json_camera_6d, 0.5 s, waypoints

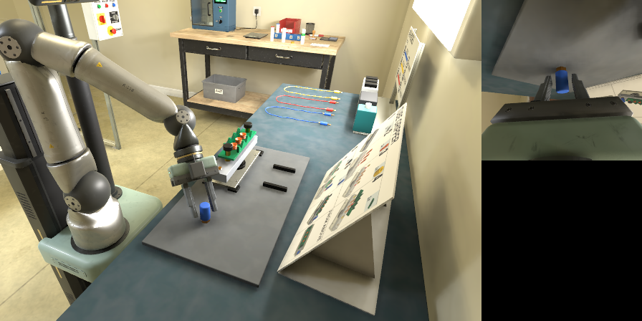R -88 118 714, 27 96 -4, 89 -23 40, 39. Camera 529, 2 -84 -54
{"arm": {"position": [-0.088, 0.118, 0.714], "rotation": [-0.373, 0.139, 0.917, 0.888, -0.234, 0.397], "gripper": 0.039}}

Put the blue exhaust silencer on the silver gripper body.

{"arm": {"position": [-0.087, 0.113, 0.708], "rotation": [-0.740, -0.197, 0.644, 0.661, -0.392, 0.639], "gripper": 0.039}}
